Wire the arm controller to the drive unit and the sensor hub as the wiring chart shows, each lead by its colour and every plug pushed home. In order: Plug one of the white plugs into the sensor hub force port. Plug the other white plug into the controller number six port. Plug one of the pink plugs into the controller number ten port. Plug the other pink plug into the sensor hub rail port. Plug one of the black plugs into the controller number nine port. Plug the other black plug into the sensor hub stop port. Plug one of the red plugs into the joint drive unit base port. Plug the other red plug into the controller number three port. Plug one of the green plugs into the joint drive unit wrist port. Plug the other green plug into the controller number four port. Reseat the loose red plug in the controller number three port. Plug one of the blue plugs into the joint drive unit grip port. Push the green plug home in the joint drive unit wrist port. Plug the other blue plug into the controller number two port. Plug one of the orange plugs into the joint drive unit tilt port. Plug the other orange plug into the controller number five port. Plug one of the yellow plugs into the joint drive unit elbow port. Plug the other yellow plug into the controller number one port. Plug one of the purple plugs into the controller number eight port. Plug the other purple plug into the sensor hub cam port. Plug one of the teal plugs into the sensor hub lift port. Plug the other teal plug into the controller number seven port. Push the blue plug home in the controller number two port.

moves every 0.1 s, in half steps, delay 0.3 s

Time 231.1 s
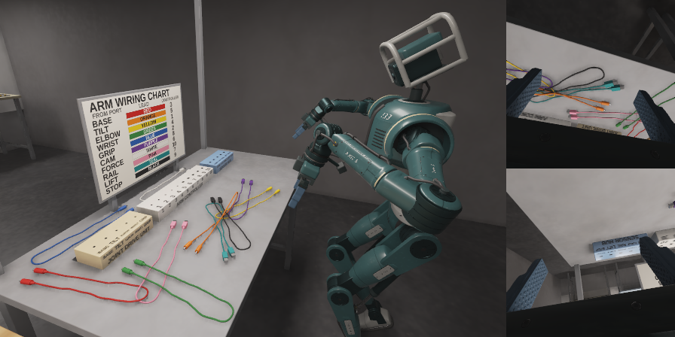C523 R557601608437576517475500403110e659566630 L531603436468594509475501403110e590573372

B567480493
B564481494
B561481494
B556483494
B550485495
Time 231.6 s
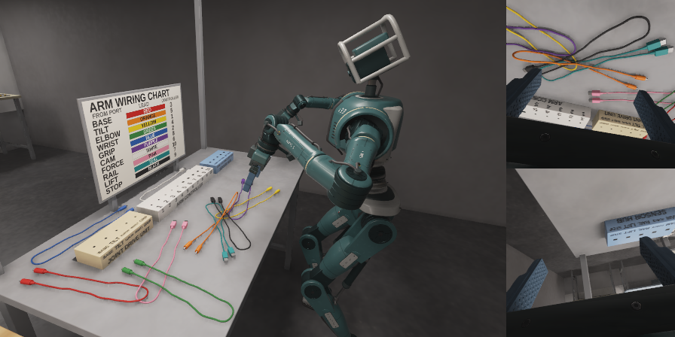C523 R530601628437576518472500404110e631566649 L501603457468594510473500404110e555573393

B542487496
B535489497
B528492497
B520494498
B512497499
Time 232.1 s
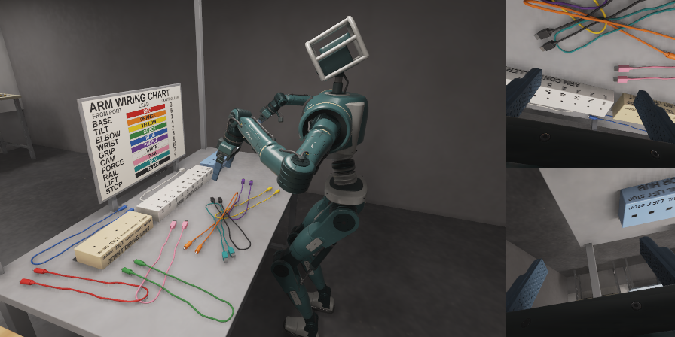C523 R505602648438576519470500405110e609566666 L472604478468594510471500404110e528573411

hold
hold
hold
hold
hold
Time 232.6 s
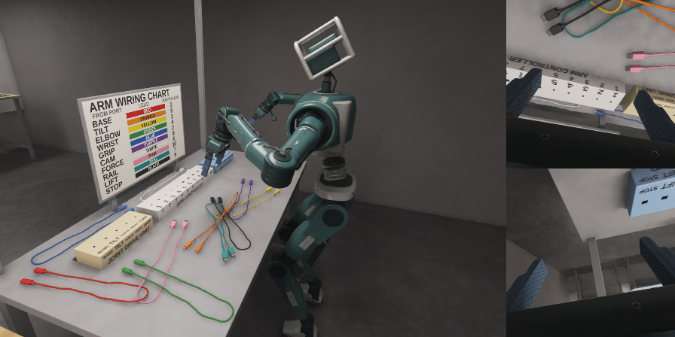C523 R498602654438576520470500405110e601566671 L464603484468594510470500405110e519573417

L480506507500494500460
L456514515499490502460
L432524522499484504460
L417528525498480506460
L400532531498476506460
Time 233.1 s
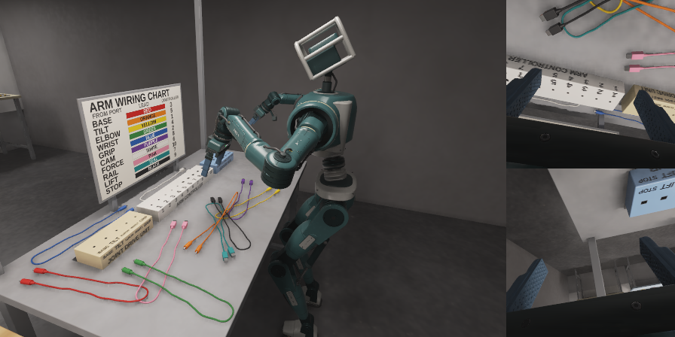C523 R498601654438576520470500405110e602566671 L464603484468594510470500405110e518575418

L387534535498474506460
L380536538498472509460
L380534538500472510460
L381536536500472510500
L381538536499474512500
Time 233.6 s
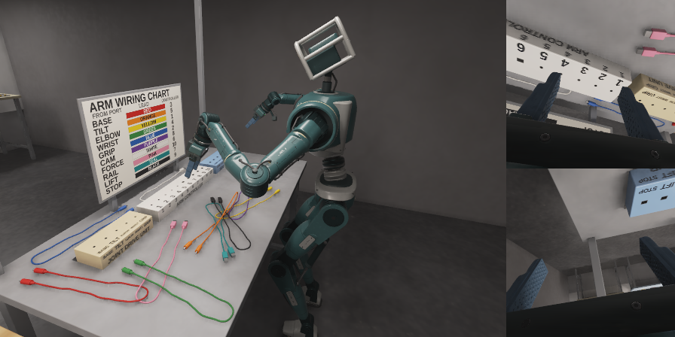C523 R498601654438576520470500405110e601566671 L443610491464593504487499401069e502591436

L387542538500474513500
L395546537500476513500
L414552528502478511500
L432554517500482510500
L454550508500488507500
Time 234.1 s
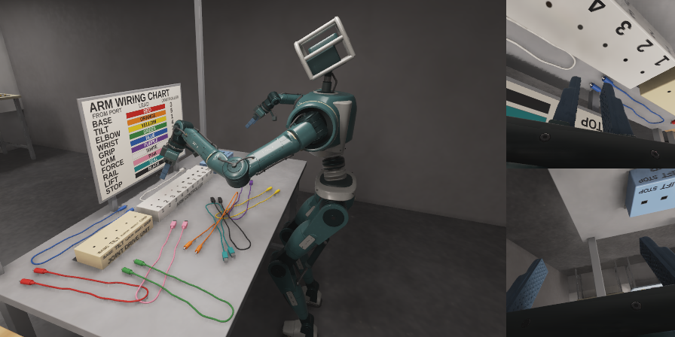C523 R498601654438576520470500405110e601566671 L409621502457590493514498401025e488594460

L470540503501492506500
L486524499
L494510498
hold
hold
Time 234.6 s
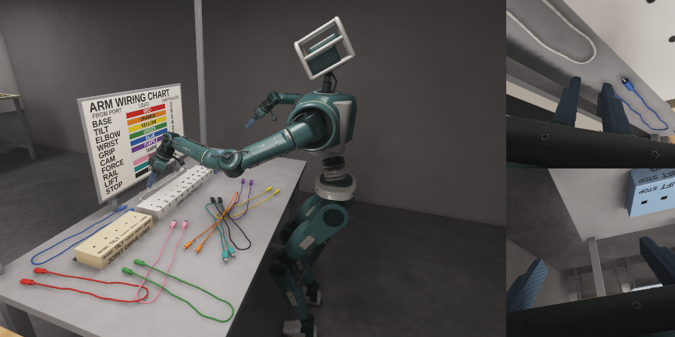C523 R498601654438576520470500405110e601566671 L393634507453587486528500404025e484594477

hold
hold
L494522495
L487546490
L486562489
L484562491
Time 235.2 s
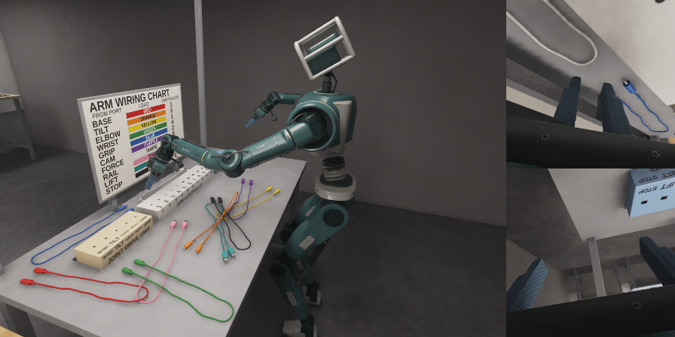C523 R498601654438576520470500405110e602566671 L393635507452587486528500404025e484594477

L486550495
L490532497
L496514499
hold
L501506498500500500476
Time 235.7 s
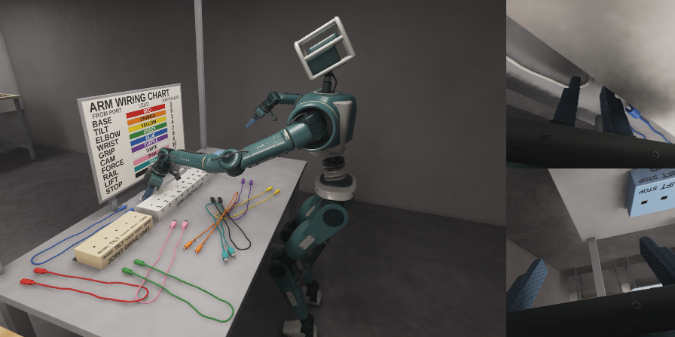C523 R498601654438576520470500405110e602566671 L389649504453587486528500404025e484595482

hold
hold
hold
hold
hold
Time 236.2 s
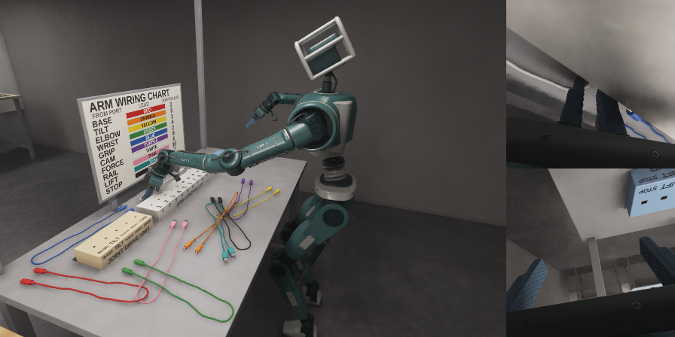C523 R498601654438576520470500405110e602566671 L389650504452587486528501404011e484595483

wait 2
L503488502
L509470504
L514442508e501494468
L520426513e498488466
L529408521
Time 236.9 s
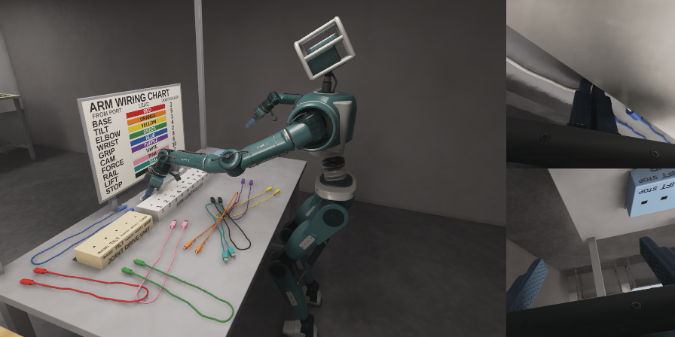C523 R498602654438576520470500405110e602566671 L389649505452587486528500404003e484596483

L539398529
L544390535
L547388537
L548384543
L548384546501500498500
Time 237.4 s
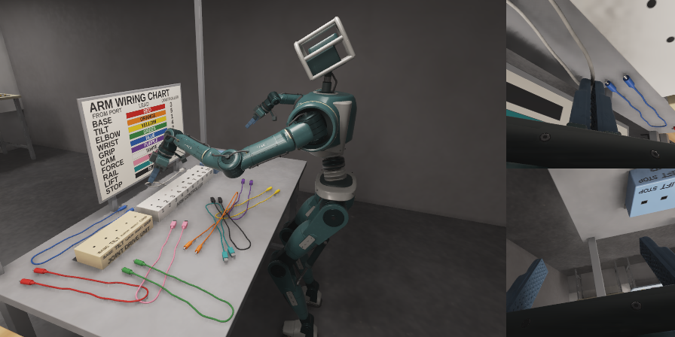C523 R498601654438576520470500405110e602567671 L397627510452587487528501404003e484593475

L547382545504502498500e481454519
L547382540507502498500
L546380542511502498500
L545378543515502496500
L546376542519504494500e485424514
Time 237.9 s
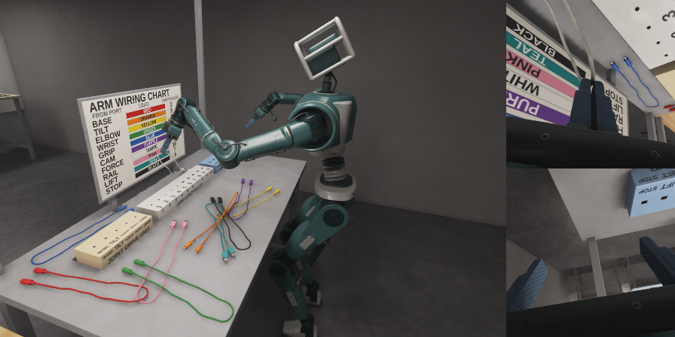C523 R498601654438576520470500405110e601567671 L409597520452587488527502404003e480586477

L546378542522506494500e487408500
L547380540522506494500e492404494
L549382544524506495500e498402503
L551380548524506495500e504404508
L555380551525506493500e510408517
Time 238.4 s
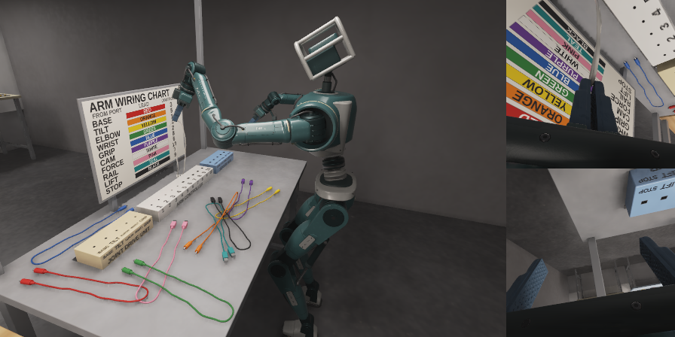C523 R498601654438576520470500405110e601567671 L421565531455589504524516404003e476568481

L559388554523506492500e515412521
L564404558523506489500e520416513
L569430561521506485500e521428508
L574456562520506483500e519446504
L580480567519508481500e514462501
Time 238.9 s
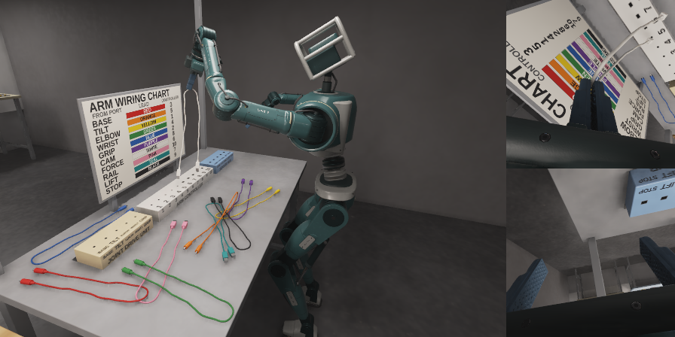C523 R498601654438576520470500405110e601566671 L434538543461589523521533408003e478544484

L586494572517510478500e513468502
L591500575514514478500e509478514
L594502577510518480500e505492531
L593504579506524485500e503498547
L592506578503530490500
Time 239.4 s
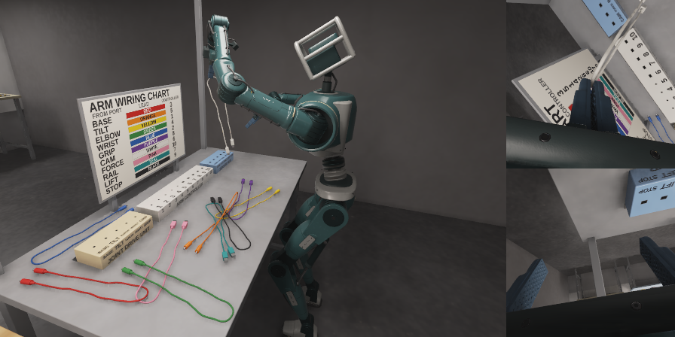C523 R498601654438576520470500405110e601566671 L455527560477589540522544413003e483530485

L588506576500534493500
L584506572500538493500
L576510566502538494500
L566520556502534494500
L554540545502528497500
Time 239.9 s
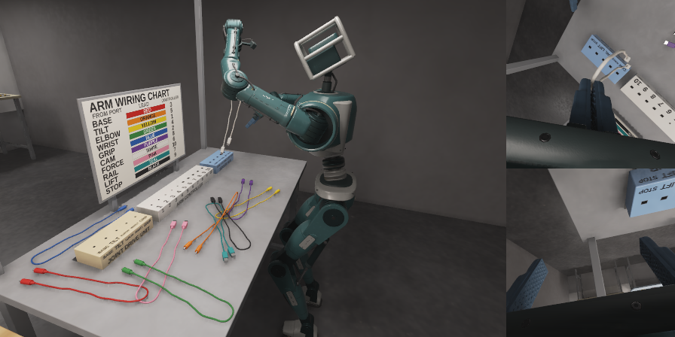C523 R498601654438576520470500405110e601566671 L481528581500589546505546411003e485528498

L542564534502520497500
L526590519501512498500e477556491
L514608505501506498500
L503618490
L495620479
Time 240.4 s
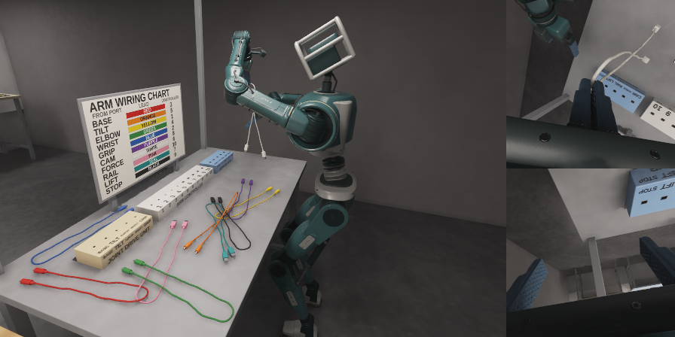C523 R498601654438576520470500405110e601566671 L495536593514588546485547413003e485534509

L485614469
L477606461e483582445
L470602450
L463600443
L459600437
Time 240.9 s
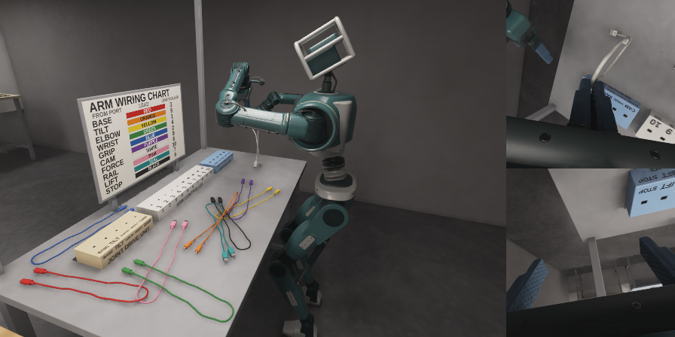C523 R498601654438576520470500405110e602566671 L495569589516587546483548414003e478554500

L456602435
L454602434
L453600433
L452600430
L452600427
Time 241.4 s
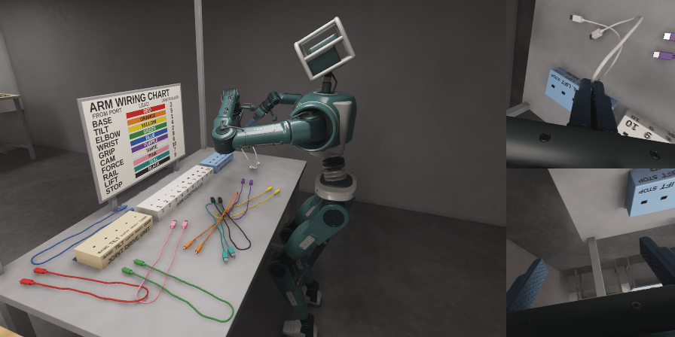C523 R498601654438576520470500405110e602567671 L485596574516587546483548414003e477573481

L450598426e532530429
L450594426
L451592429
L452592430
L453584435
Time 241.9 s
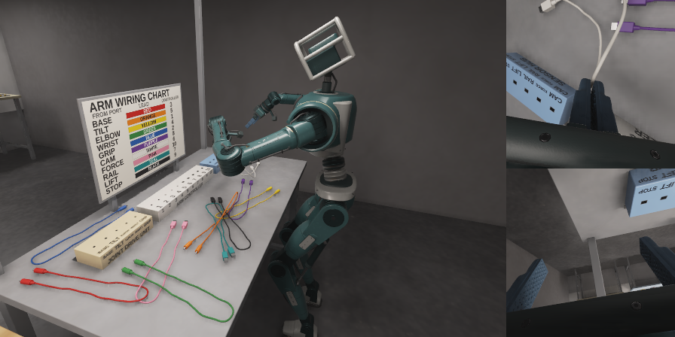C523 R498601654438576520470500405110e602567671 L472622555516587546483548414003e484585461

L458572442
L469556455
L478540466
L489522482
hold
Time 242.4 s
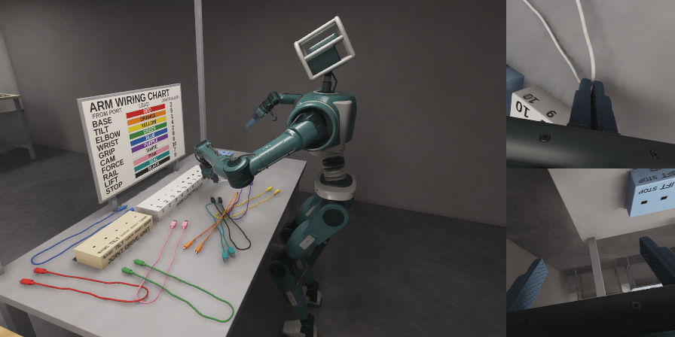C523 R498601654438576520470500405110e602566671 L460644539516587546483548414003e491591450

L500500500
hold
L500500500500500500537
hold
hold
hold
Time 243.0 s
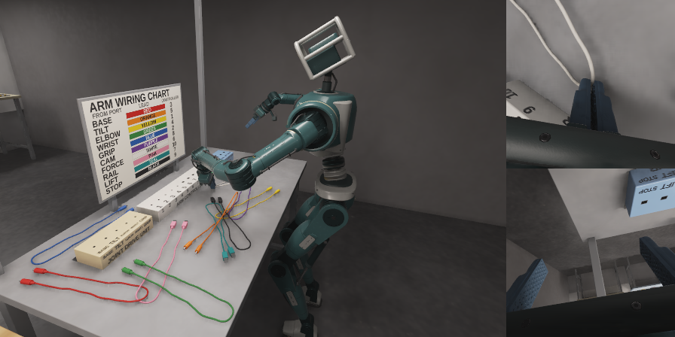C523 R498601654438576520470500405110e602566671 L458648535516588546483548414003e493592449

hold
hold
L501498498
L501486496
L497470490
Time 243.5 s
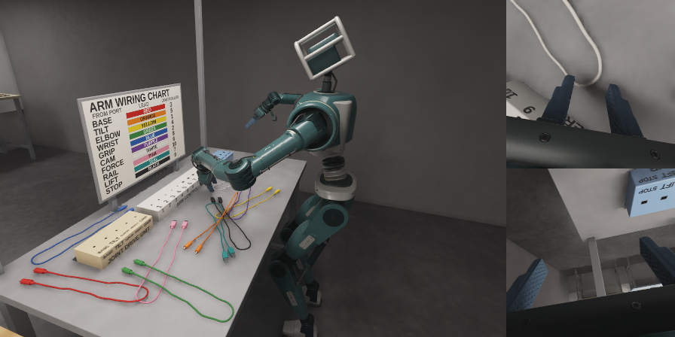C523 R498601654438576520470500405110e602566671 L458648535516588546483548414040e493592449

L495454486
L495444486500498497500
L502434497501492496500e495470486
L514432511502486491488
L531440533502478487500
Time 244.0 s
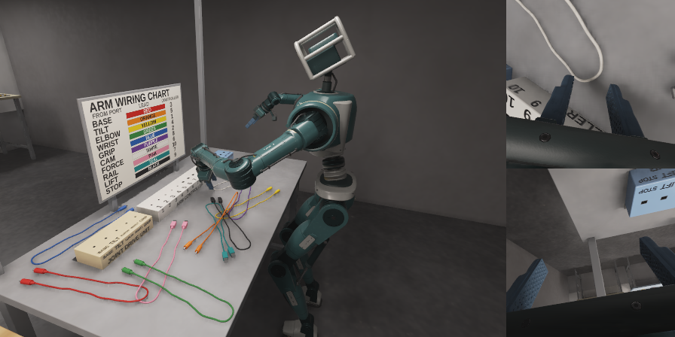C523 R498601654438576520470500405110e602566671 L458644534516588546483548414040e493590447

L546450556503472482500
L559462578503468480500
L568470590502466477500
L574480595501464476500
L573484596502464474500
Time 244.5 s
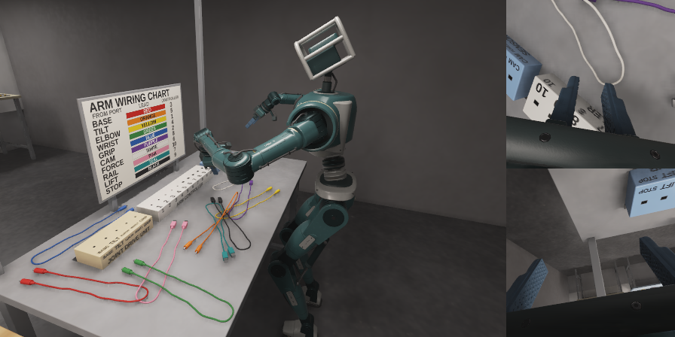C523 R498601654438576520470500405110e602566671 L463626539516585549501550413028e491585446

L575492598503464475500e482518559
L576500599505464474500e484522568
L575508600503464472500
L574514602503464472500
L570520597503466472500
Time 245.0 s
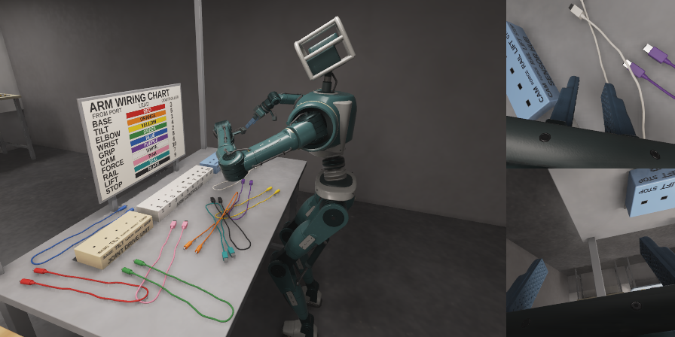C523 R498601654438576520470500405110e601566671 L480621561518582555535547419028e486589460

L565526590502468474500
L553536577501474476500
L544542562501478481500
L529542541502484487500e519530531
L518534526502490491500
